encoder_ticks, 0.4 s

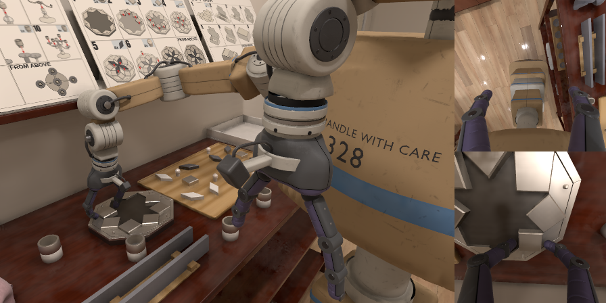R joints 49 76 -55 86 -81 -22 82, 321 -600 799, 5 -22 -97, 97 25 0, 46, tips 0 -32 146, 0 31 147. L joints 124 -14 -89 87 -84 32 -76, 284 -32 1032, 0 0 -100, 0 -100 0, 126, tips 0 75 146, 0 -74 147. Torso joints 469. Base. Camera 513 140 1276, -59 -70 -40, -77 64 1
2605,2910,1424,3028,1128,1796,2978,46,0,-32,146,0,31,147,3464,1883,1040,3041,1094,2411,1182,126,0,75,146,0,-74,147,469,0,0,2048

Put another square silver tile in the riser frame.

2680,2927,1353,3047,1118,1817,2996,47,0,-31,146,0,31,147,3468,1883,1041,3038,1092,2415,1179,126,0,75,146,0,-74,147,466,0,0,2048
